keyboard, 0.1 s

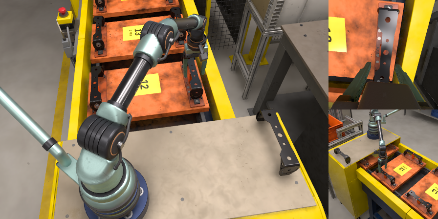R 88 751 727, 0 100 -1, 99 1 13, 60. Camera 849, -3 81 59, 100 4 0

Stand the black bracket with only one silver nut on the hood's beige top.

> f1
